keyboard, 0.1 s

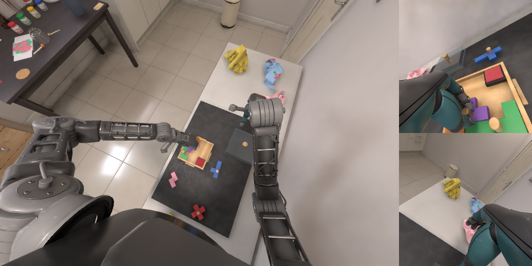R 201 514 260, 0 100 0, 41 0 91, 96, tips 15 -12 123, 21 106 124, 4 106 125, -13 107 122. L -53 775 173, 5 100 0, -100 5 5, 7, tips 15 -35 124, 23 -56 125, 7 -57 126, -10 -42 59. Camera 824, 0 95 31, 100 0 0

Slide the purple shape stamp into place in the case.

L> d1 x7
